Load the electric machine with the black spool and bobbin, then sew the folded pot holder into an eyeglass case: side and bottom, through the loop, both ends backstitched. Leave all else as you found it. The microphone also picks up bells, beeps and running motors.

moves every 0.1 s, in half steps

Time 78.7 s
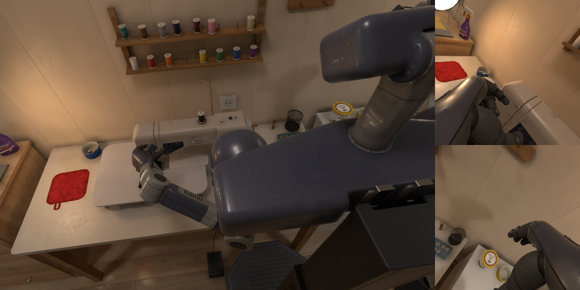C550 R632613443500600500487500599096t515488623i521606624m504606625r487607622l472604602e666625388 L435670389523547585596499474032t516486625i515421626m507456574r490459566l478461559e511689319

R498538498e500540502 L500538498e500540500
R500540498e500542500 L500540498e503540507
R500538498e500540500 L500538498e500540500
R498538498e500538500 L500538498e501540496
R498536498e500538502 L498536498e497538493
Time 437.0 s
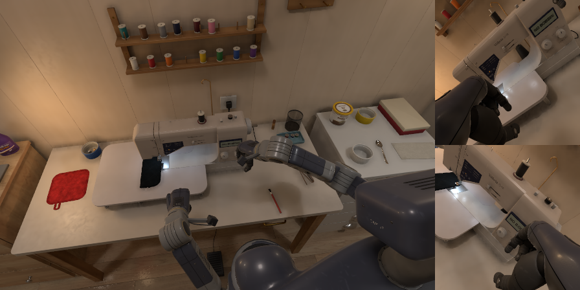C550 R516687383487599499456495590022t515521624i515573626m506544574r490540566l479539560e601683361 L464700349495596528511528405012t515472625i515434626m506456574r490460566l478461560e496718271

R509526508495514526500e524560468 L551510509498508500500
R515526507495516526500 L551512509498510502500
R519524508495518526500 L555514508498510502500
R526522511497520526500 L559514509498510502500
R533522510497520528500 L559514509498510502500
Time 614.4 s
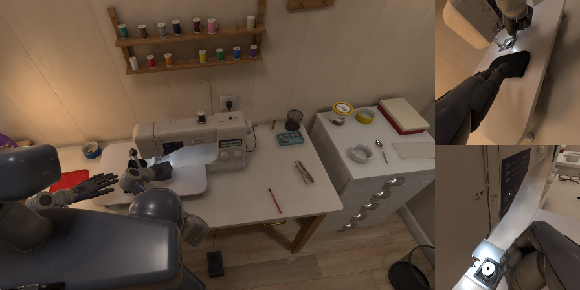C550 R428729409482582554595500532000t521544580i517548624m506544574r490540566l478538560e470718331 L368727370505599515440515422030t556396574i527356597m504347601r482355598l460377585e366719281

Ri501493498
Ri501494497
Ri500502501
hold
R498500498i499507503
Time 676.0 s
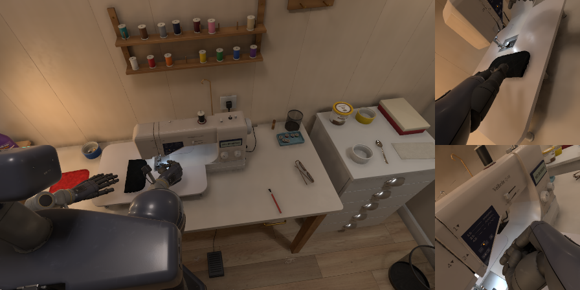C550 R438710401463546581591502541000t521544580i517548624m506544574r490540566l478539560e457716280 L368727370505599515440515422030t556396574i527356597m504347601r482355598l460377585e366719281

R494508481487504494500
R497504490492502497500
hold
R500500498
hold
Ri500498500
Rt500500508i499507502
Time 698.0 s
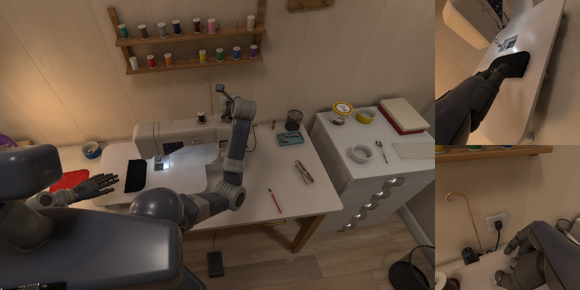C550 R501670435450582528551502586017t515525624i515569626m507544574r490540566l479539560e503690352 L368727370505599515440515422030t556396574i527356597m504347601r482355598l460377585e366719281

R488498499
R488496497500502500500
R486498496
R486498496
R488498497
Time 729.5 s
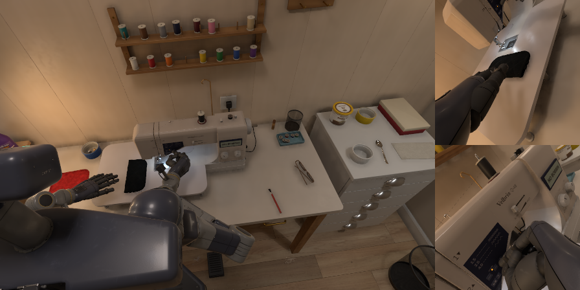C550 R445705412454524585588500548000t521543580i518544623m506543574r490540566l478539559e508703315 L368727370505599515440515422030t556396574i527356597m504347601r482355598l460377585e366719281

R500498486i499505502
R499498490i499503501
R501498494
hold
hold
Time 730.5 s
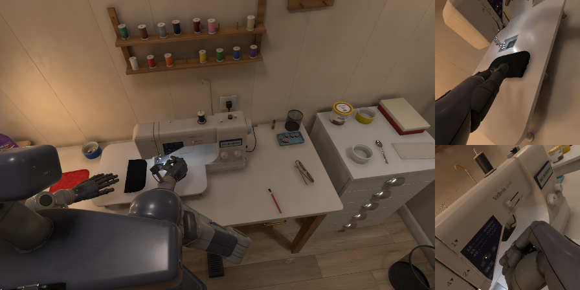C550 R442708406458536583589501545000t521544580i517547624m506543574r490540566l478539559e505706314 L368727370505599515440515422030t556396574i527356597m504347601r482355598l460377585e366719281

R484510482483506492500
R483510486483506492500
R481512490481506492500
R476516495479508492500
R472520501479508492500
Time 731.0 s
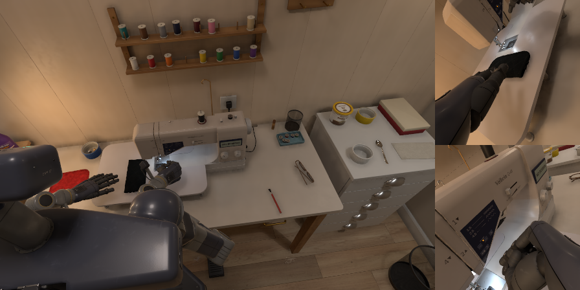C550 R437713403466554577592502539000t521544580i517547624m506543574r490540566l478539559e492714316 L368727370505599515440515422030t556396574i527356597m504347601r482355598l460377585e366719281

R470520503479506492500
R468520502479506492500
R468522502481506492500
R470524501483506492500e335506425
R472522503483506492500
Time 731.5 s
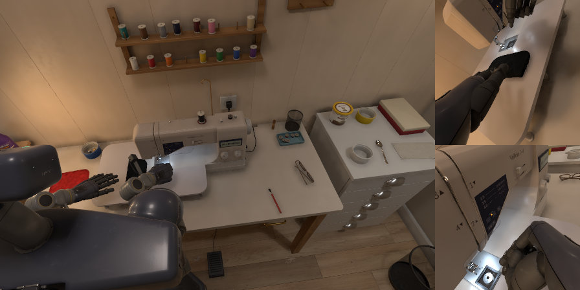C550 R429720404476571566594502533000t521544580i517547624m506543574r490540566l478539559e455721302 L367727369505599515440515422030t556396574i527356597m504347601r482355598l460377585e366719281

R471516509483506492500
R469518509485506492500
R471518507489506495500
R473516505492504497500
R477512508
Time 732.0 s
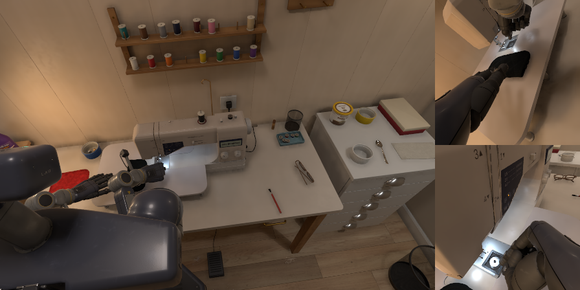C550 R422725406483579558596500529000t521544580i517547624m506543574r490540566l478539559e430715300 L367727370505599515440515422030t556396574i527356597m504347601r482355598l460377585e366719281

R481510510500500500500
R483510512
R483510512
R485510512
R489508509
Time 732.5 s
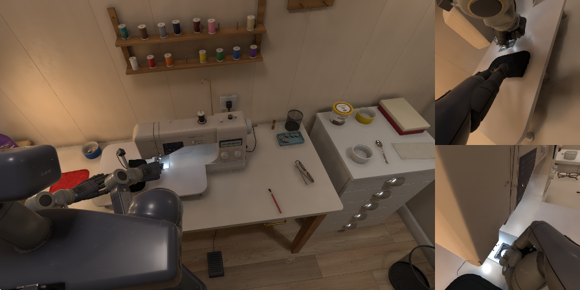C550 R416728410483580558596500529000t521544580i517547624m506543574r490540566l478539559e425713302 L367727370505599515440515422030t556396574i527356597m504347601r482355598l460377585e366719281

R496502504
R498500500
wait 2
R502498498
hold
R502504498
R502512498
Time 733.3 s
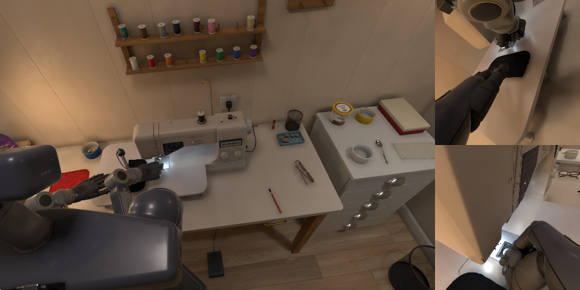C550 R416729410483580558596500529000t521544580i517547624m506543574r490540566l478539559e424713302 L367727370505599515440515422030t556396574i527356597m504347601r482355598l460377585e366719281

R502516498
R502518498
R500518498i500502501
R498516498
R498514498
Ri499505502
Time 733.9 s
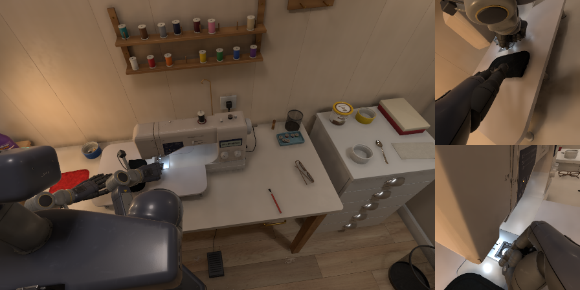C550 R417730410483579559596500529000t521544580i518545623m506543574r490540566l478539559e426713301 L368727369505599515440515422030t556396574i527356597m504347601r482355598l460377585e366719281

Ri499506502
R498512500i498506502
Ri498506502
Ri498507502
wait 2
Ri498508502
R502514498
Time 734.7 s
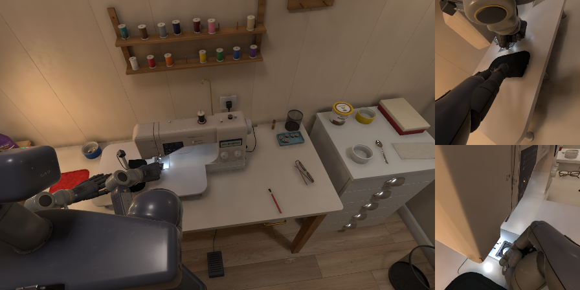C550 R416730410482579559596500529000t521544580i518546624m506543574r490540566l478539559e425713302 L367727369505599515440516422030t556396574i527356597m504347601r482355598l460377585e366719281

R506512499
R506512499496500500500
hold
R504512498
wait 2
R506512499i498510503
R508512499
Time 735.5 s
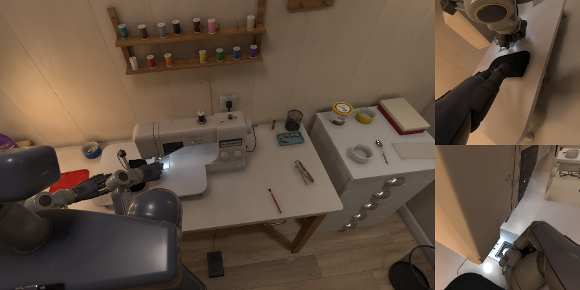C550 R417730410482579559596500529000t521544580i518545623m506543574r490540566l478539559e426713302 L367727369505599515440516422030t556396574i527356597m504347601r482355598l460377585e366719281

R508514499
R508512499i497513503
Ri497514504
hold
Ri497514504
Ri497515504
Ri496516504
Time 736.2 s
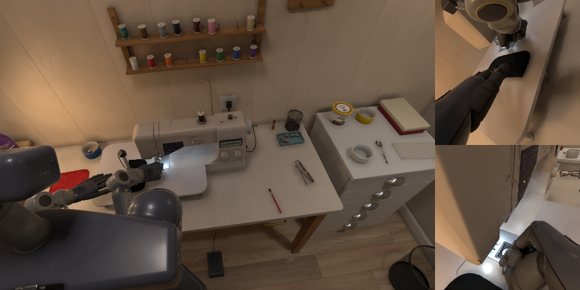C550 R417730410482579559596500529000t521544580i518545624m506543574r490540566l478539559e426713302 L367727369505599515440516422030t556396574i527356597m504347601r482355598l460377585e366719281

hold
hold
R510514499i496517504
R512514501
R514514502i496517504
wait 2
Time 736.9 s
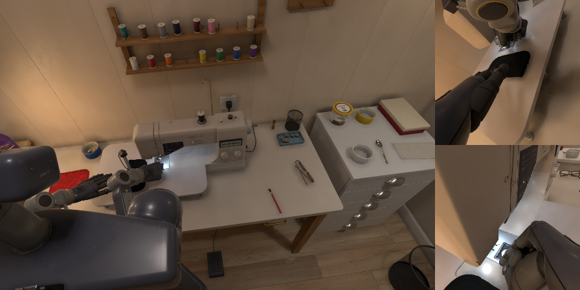C550 R417730410482579559596500530000t521544580i517546624m506543574r490540566l478539559e426714301 L367727369505599515440516422030t556396574i527356597m504347601r482355598l460377585e366719281

Ri497516504
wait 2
R510512501
R512512499
R514512500
R514514500
Ri496517504
hold
Ri496518504
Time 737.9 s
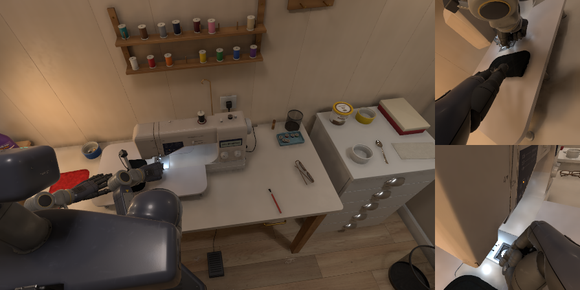C550 R418730410482579559595500530000t521544580i518545623m506543574r490540566l478539559e427714301 L367727369505599515440516422030t556396574i527356597m504347601r482355598l460377585e366719281

R512512499i496521505
Ri496522505
Ri495523505
hold
Ri495523505
R516512500
R518514500
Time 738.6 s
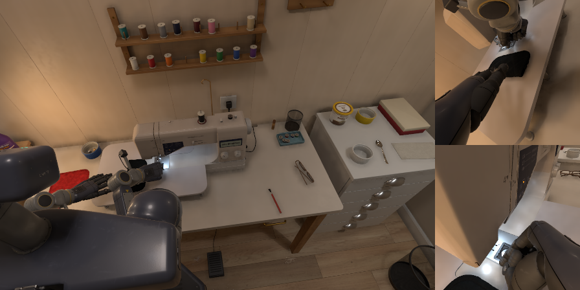C550 R417730410481579559595500530000t521544580i518546624m506543574r490540566l478539559e427714301 L367727369505599515440516422030t556396574i527356597m504347601r482355598l460377585e366719281

Ri495523504
R516512500i495524505
Ri495523505
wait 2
R518512500
R520512500
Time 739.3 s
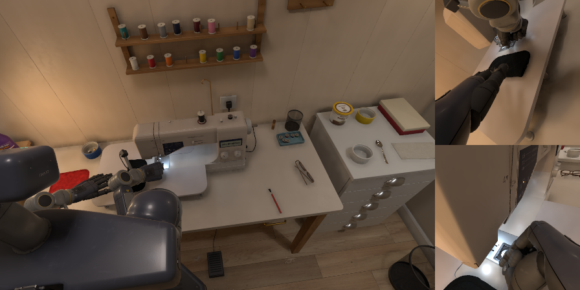C550 R418730410481579559595501530000t521544580i518544623m506543574r490540566l478539559e427714301 L367727369505599515440516422030t556396574i527356597m504347601r482355598l460377585e366719281

R522512500
hold
Ri495525505
R518512500
Ri495526506
Ri495528506
Ri494530506
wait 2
R520512500i494530506
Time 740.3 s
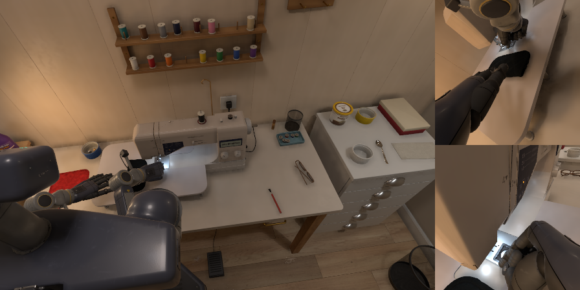C550 R418730410481579559595501530000t521544580i518543623m506543574r490540566l478539559e427714301 L367727369505599515440516422030t556396574i527356597m504347601r482355598l460377585e366719281

R522514500
R524512499i494531506
hold
hold
R522514498i494532506
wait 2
R516512498
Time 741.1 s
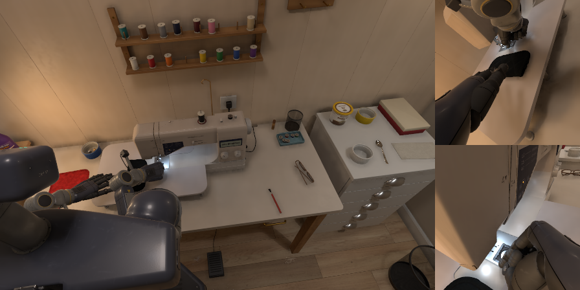C550 R418730410480579559595501531000t521544580i518542622m506543574r490540566l478539559e427714301 L367727369505599515440516422030t556396574i527356597m504347601r482355598l460377585e366719281

R510512497i494533506
R506510497
R504510496i494532505
R509504495
R513498493
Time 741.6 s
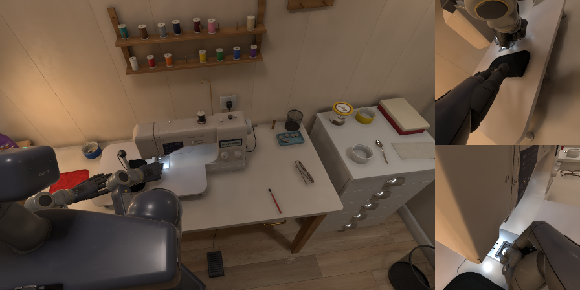C550 R416729410481579558595501530000t521544580i517550625m506543574r490540566l478539559e426713301 L367727370505599515440516422030t556396574i527356597m504347601r482355598l460377585e366719281

R515494494
R515492492i496524502
Ri498509500
Ri500494499
R498498498i503482497
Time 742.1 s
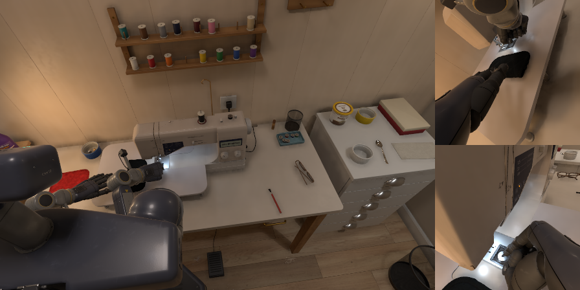C550 R418728409483580558596500529000t521544580i515564628m506543574r490540566l478539559e426713301 L368727370505599515440515422030t556396574i527356597m504347601r482355598l460377585e366719281

Ri503483497
Ri502490498
R503494494502494500500i500496499
R503490490502488500500
R503490488502484500500
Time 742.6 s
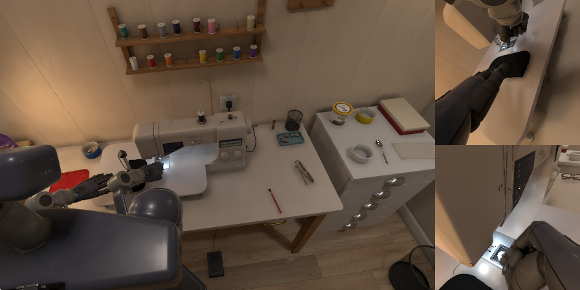C550 R418727407479579557594500535000t521544580i517548625m506543574r490540566l478539559e428714300 L367727370505599515440515422030t556396574i527356597m504347601r482355598l460377585e366719281

R503490488504484500500
R503492488504482498500
R503492488504482498500e558518500
R503492488504480498500
R504492486504478500500
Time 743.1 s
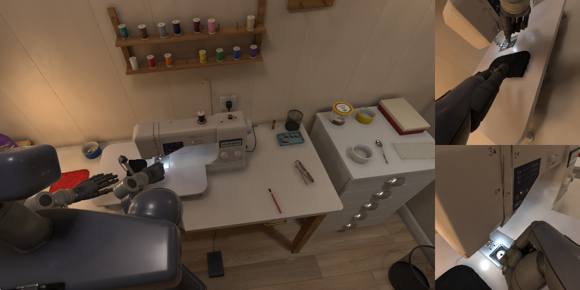C550 R418725405471577556587497549000t521544580i517548625m506543574r490540566l478539559e443719299 L367727370505599515440515422030t556396574i527356597m504347601r482355598l460377585e366719281

R505492489504476500500
R505492491504476498500
R503490494504474498500e641498574
R504490496506472499500e633482571
R507496495504472498500e615470551
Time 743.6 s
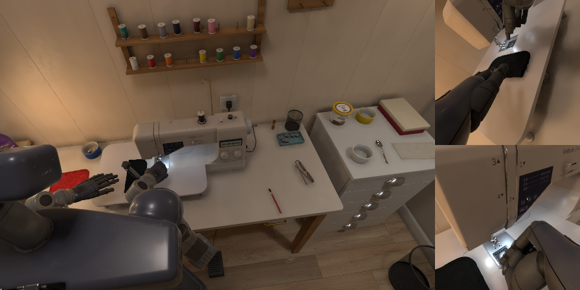C550 R419722403457575551571493570000t521544580i517548625m506543574r490540566l478539559e476720314 L368727370505599515440515422030t556396574i527356597m504347601r482355598l460377585e366719281

R506500497504472498500e597466533
R508502499504472498500
R508504501504470498500
R510504501506470499500
R512502503506472501500
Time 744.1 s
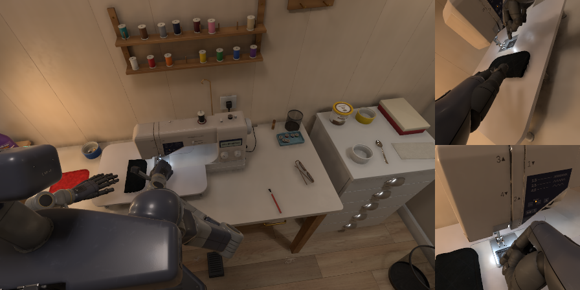C550 R421723403445573541549488586000t521544580i517548625m506543574r490540566l478539559e500709320 L368727370505599515440515422030t556396574i527356597m504347601r482355598l460377585e366719281

R510502503504474500500e549466493
R508504503504476498500
R508504503506478499500
R508506505504478498500
R506506505504478500500
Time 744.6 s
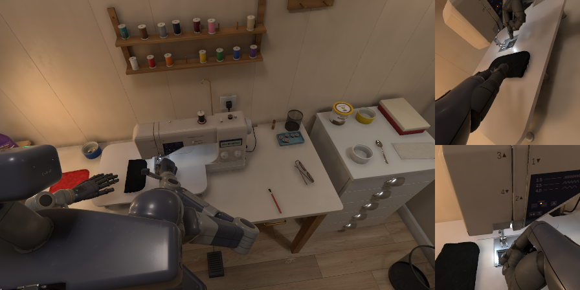C550 R423725404438572530528484595000t521544580i517548625m506543574r490540566l478539559e512699320 L368727370505599515440515422030t556396574i527356597m504347601r482355598l460377585e366719281

R504506504504480500500
R502506502504482498500
R500506502504484498500
R500512504502486500500
R499514506502486500500
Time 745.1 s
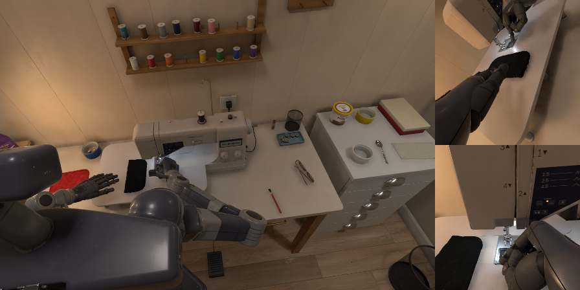C550 R423728405434572522513482597000t521544580i517548625m506543574r490540566l478539559e518691323 L368727370505599515440515422030t556396574i527356597m504347601r482355598l460377585e366719281

R500508504
R500502500
hold
hold
hold
R500502498
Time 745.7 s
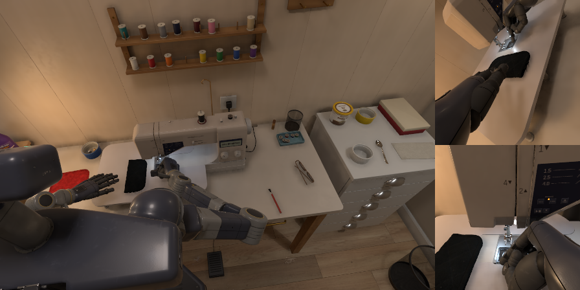C550 R423728406434572521511481598000t521544580i517548625m506543574r490540566l478539559e519690324 L368727370505599515440515422030t556396574i527356597m504347601r482355598l460377585e366719281

R500506498
R498508496
R498506496
R500506498
hold
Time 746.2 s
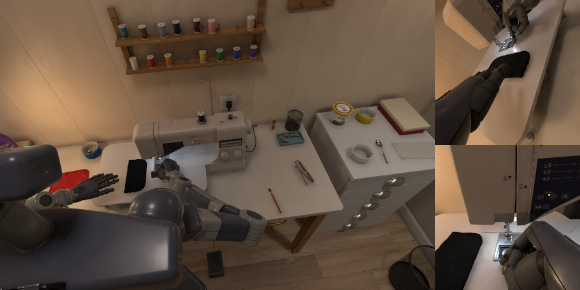C550 R423730405433571521511481598000t521544580i517548624m506543574r490540566l478539559e518691323 L368727370505599515440515422030t556396574i527356597m504347601r482355598l460377585e366719281

hold
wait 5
R500502500
Ri500501500
R500502502
hold
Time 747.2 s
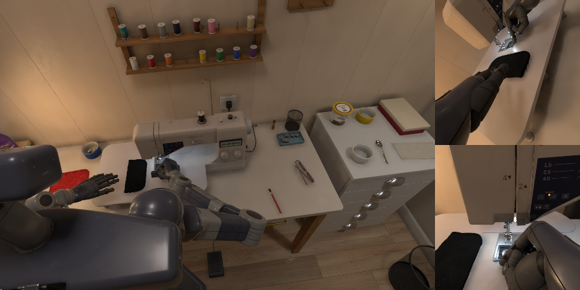C550 R423730406433571521511481598000t521544580i517546624m506543574r490540566l478539559e518691324 L368727370505599515440515422030t556396574i527356597m504347601r482355598l460377585e366719281

R500502500
hold
hold
hold
R500502500i499504501
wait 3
R500502500i499505502
R500502502
Ri499506502
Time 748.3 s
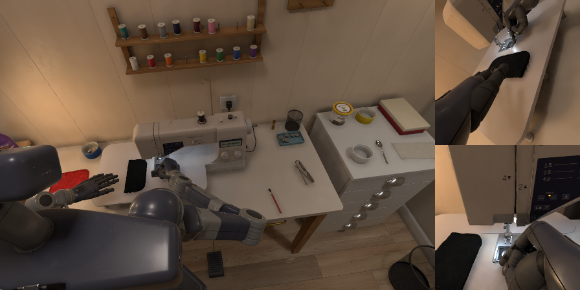C550 R423730406433571521511481598000t521544580i517546624m506543574r490540566l478539559e518691324 L368727370505599515440515422030t556396574i527356597m504347601r482355598l460377585e366719281

R500504502i499506502
R500502502
hold
Ri499506502
R498502502
hold
Ri498507502
hold
Ri498508502
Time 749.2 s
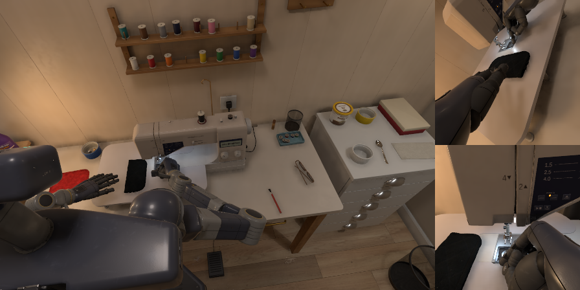C550 R423730407433572521511481598000t521544580i517546624m506543574r490540566l478539559e518691325 L368727369505599515440515422030t556396574i527356597m504347601r482355598l460377585e366719281

hold
hold
R500500500i498509502
R500500502
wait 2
Ri498510503
hold
Ri498511503
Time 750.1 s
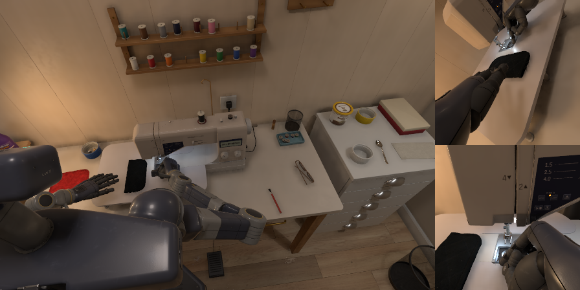C550 R423730407433572521511481598000t521544580i517546624m506543574r490540566l478539559e518691325 L368727369505599515440515422030t556396574i527356597m504347601r482355598l460377585e366719281

hold
hold
hold
Ri498511503
R498500504
hold
Ri498511503
hold
hold
hold
hold
R498498502
hold
R498498504
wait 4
Ri498512503
hold
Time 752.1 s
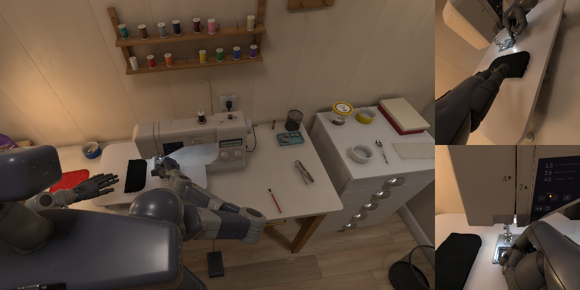C550 R423730407434572521511481598000t521544580i517546624m506543574r490540566l478539559e518691325 L368727369505599515440515422030t556396574i527356597m504347601r482355598l460377585e366719281

Ri497513503
Ri497514504
hold
Ri497515504
R500498502i497516504
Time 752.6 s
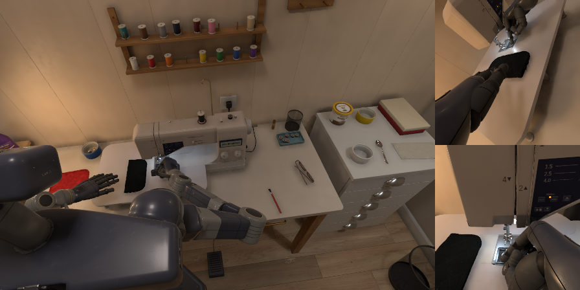C550 R423730407433572521511481598000t521544580i516554626m506543574r490540566l478539559e518691325 L368727369505599515440515422030t556396574i527356597m504347601r482355598l460377585e366719281

Ri498511502
R498498500
Ri499502500
Ri500496499
Ri501491498
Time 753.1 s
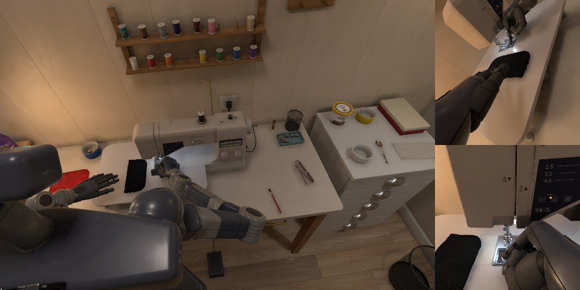C550 R423730407434572521511481598000t521544580i515560627m506543574r490540566l478539559e518691326 L368727370505599515440515422030t556396574i527356597m504347601r482355598l460377585e366719281

R500498498i501494499
Ri501493498
hold
hold
R503488490499502494500
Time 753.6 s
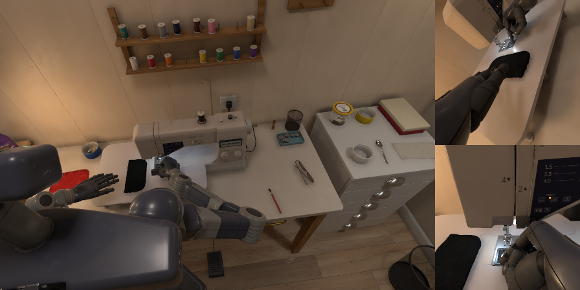C550 R423729407434572521511481598000t521544580i517548625m506543574r490540566l478539559e518691325 L368727370505599515440515422030t556396574i527356597m504347601r482355598l460377585e366719281

R508476483497506490500
R508474481497508488500
R510476483496508485500
R510478483496506485500
R512480483496508483500
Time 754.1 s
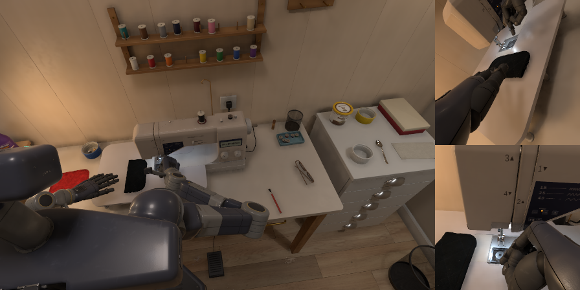C550 R427723403445581523515483597000t521544580i517548625m506543574r490540566l478539559e520686328 L368727370505599515440515422030t556396574i527356597m504347601r482355598l460377585e366719281

R512484485494508483500
R511488487494508483500e501484530
R513490489496510481500e496488534
R513490491494510479500e490492535
R511490491494510479500e486494539
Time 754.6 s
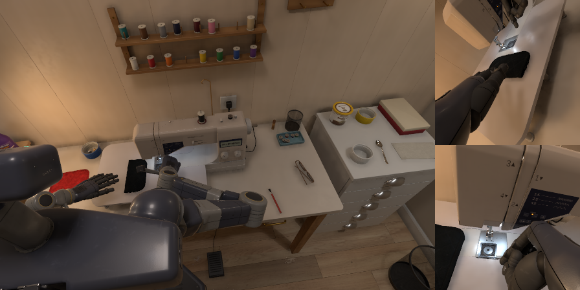C550 R431721400463590522521485597000t521544580i517548625m506543574r490540566l478539559e520683336 L368727370505599515440515422030t556396574i527356597m504347601r482355598l460377585e366719281

R511492491494512479500
R513492491492512477500
R515492494492512477500
R515492496493514475500
R515492496493514475500
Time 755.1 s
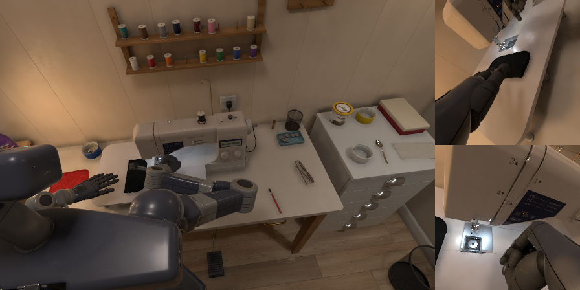C550 R436719399486597520530485594000t521544580i517548625m506543574r490540566l478539559e513683347 L368727370505599515440515422030t556396574i527356597m504347601r482355598l460377585e366719281

R515492494493512475500e468490549
R515496494493514475500e466488549
R515498496493514473500
R514498498491514473500
R514498498491514475500
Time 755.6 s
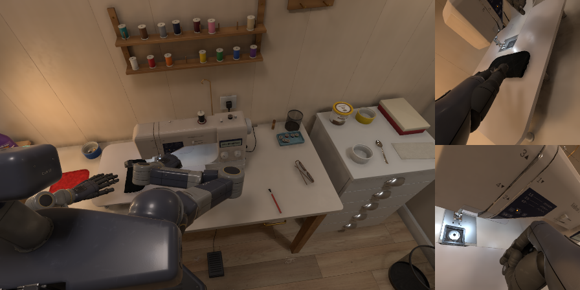C550 R442718398512599512538484591000t521544580i517548625m506543574r490540566l478539559e504681359 L368727370505599515440515422030t556396574i527356597m504347601r482355598l460377585e366719281

R514500498493512475500e466486538
R512502499493512475500e470442557
R512504499493512475500e464404568
R514504502492512477500e461404560
R514506502492512479500e459426544
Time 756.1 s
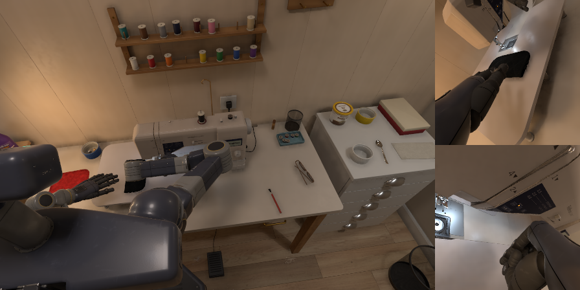C550 R447719398535594503544480587000t521544580i517548625m506543574r490540566l478539559e494664374 L368727370505599515440515422030t556396574i527356597m504347601r482355598l460377585e366719281

R514506502494512479500e458444534
R514506500494512481500e457452527
R512506501494510481500e459466522
R510508501494508483500e462476516
R510510501494508483500e462482514
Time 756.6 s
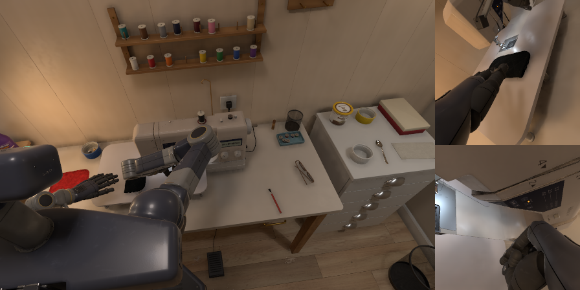C550 R451721398551586494549477584000t521544580i517548625m506543574r490540566l478539559e483652381 L368727370505599515440515422030t556396574i527356597m504347601r482355598l460377585e366720281

R510510501496508485500e464486512 Le500498500
R508508501496508485500e469492509
R510508503496508485500e469492509 Le500496500
R510510501495508487500e473494507
R508508501497506490500e475496505
